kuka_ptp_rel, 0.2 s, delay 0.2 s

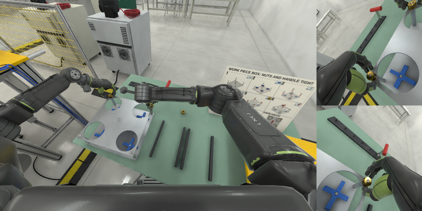R joints 76 6 -89 94 39 -98 102, 488 45 106, 0 1 -100, 96 -29 0, 29, tips 14 24 124, 24 69 125, 6 69 125, -10 40 63, -21 39 59. L joints 65 56 -68 78 96 -56 -34, 564 307 105, 1 -1 -100, -68 73 -1, 30, tips 16 -24 125, 24 -69 125, 6 -69 125, -10 -40 64, -22 -39 57. Torso joints 429. Base. Head 0 52. Camera 100 3 591, 62 0 -79, 0 -100 0

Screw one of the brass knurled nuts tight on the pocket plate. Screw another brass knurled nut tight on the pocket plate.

R: PTP_REL {A1 -0.03, A2 -0.04, A3 -0.04, A4 -0.05, A5 -0.04, A6 0.03, A7 0.02}
R: GRIP(29.3)
R: SET_ring({ring_x 0.0, ring_y 0.0, ring_z 1.2})
L: PTP_REL {A1 -4.08, A2 -0.41, A3 4.53, A4 5.32, A5 -16.23, A6 -3.79, A7 23.10}
L: GRIP(4.4)
L: SET_thumb({thumb_x 0.4, thumb_y -3.9, thumb_z -1.5})
L: SET_index({index_x -0.5, index_y 2.7, index_z -0.9})
L: SET_middle({middle_x 0.0, middle_y 0.2, middle_z -0.9})
L: SET_ring({ring_x 0.0, ring_y -1.0, ring_z 0.7})
L: SET_little({little_x -0.8, little_y 0.1, little_z -1.0})
